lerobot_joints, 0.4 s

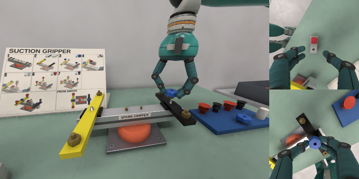R joints 80 76 -63 123 95 -89 -160, 377 -239 132, 0 -1 -100, -71 -70 0, 27, tips 0 -21 145, 12 22 146, -12 22 146. L joints 83 65 -69 121 -89 87 92, 381 179 102, 0 0 -100, 95 32 0, 48, tips 0 33 146, 12 -32 147, -12 -32 147. Torso joints 481. Base. Head -24 20. Camera 193 -38 227, 86 -38 -34, -41 -91 0
{"right_j1.pos": 79.8, "right_j2.pos": 76.2, "right_j3.pos": -63.2, "right_j4.pos": 123.1, "right_j5.pos": 95.1, "right_j6.pos": -89.1, "right_j7.pos": -159.6, "right_grip.pos": 21, "right_thumb_x.pos": 0.0, "right_thumb_y.pos": -21.3, "right_thumb_z.pos": 144.9, "right_index_x.pos": 11.5, "right_index_y.pos": 22.4, "right_index_z.pos": 145.8, "right_middle_x.pos": -11.5, "right_middle_y.pos": 22.4, "right_middle_z.pos": 146.2, "left_j1.pos": 82.9, "left_j2.pos": 65.4, "left_j3.pos": -69.4, "left_j4.pos": 121.3, "left_j5.pos": -89.4, "left_j6.pos": 86.9, "left_j7.pos": 92.2, "left_grip.pos": 38, "left_thumb_x.pos": 0.0, "left_thumb_y.pos": 32.9, "left_thumb_z.pos": 145.6, "left_index_x.pos": 11.5, "left_index_y.pos": -32.0, "left_index_z.pos": 146.7, "left_middle_x.pos": -11.5, "left_middle_y.pos": -32.0, "left_middle_z.pos": 146.7, "t1.pos": 481.3, "forward.pos": 0.0, "left.pos": 0.0, "turn_left.pos": 0.0, "pan.pos": -24.1, "tilt.pos": 20.1}

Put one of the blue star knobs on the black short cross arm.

{"right_j1.pos": 79.1, "right_j2.pos": 76.2, "right_j3.pos": -63.4, "right_j4.pos": 123.3, "right_j5.pos": 94.4, "right_j6.pos": -88.6, "right_j7.pos": -159.6, "right_grip.pos": 9, "right_thumb_x.pos": 0.0, "right_thumb_y.pos": -4.5, "right_thumb_z.pos": 138.2, "right_index_x.pos": 11.5, "right_index_y.pos": 8.7, "right_index_z.pos": 141.1, "right_middle_x.pos": -11.5, "right_middle_y.pos": 8.1, "right_middle_z.pos": 141.5, "left_j1.pos": 82.9, "left_j2.pos": 65.4, "left_j3.pos": -69.4, "left_j4.pos": 121.3, "left_j5.pos": -89.4, "left_j6.pos": 86.9, "left_j7.pos": 92.2, "left_grip.pos": 38, "left_thumb_x.pos": 0.0, "left_thumb_y.pos": 33.3, "left_thumb_z.pos": 145.9, "left_index_x.pos": 11.5, "left_index_y.pos": -32.4, "left_index_z.pos": 146.8, "left_middle_x.pos": -11.5, "left_middle_y.pos": -32.4, "left_middle_z.pos": 146.8, "t1.pos": 481.3, "forward.pos": 0.0, "left.pos": -0.2, "turn_left.pos": 0.0, "pan.pos": -24.1, "tilt.pos": 20.1}
